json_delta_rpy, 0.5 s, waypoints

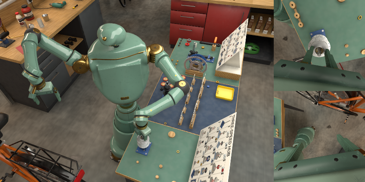R 306 -420 1269, 0 0 -100, 0 -100 0, 110. L 464 80 994, 0 0 -100, 87 50 0, 36. Base. Camera 1147 38 2143, -68 4 -73, 13 99 -8

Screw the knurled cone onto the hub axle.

{"right": {"position": {"x": -0.3, "y": 0.0, "z": 0.3}}, "left": {"position": {"x": -0.2, "y": -0.3, "z": 34.3}, "rotation": {"roll": 0.0, "pitch": 0.1, "yaw": 0.0}}, "base": {"forward": 0.1, "left": 0.2, "turn_left": 0.0}}
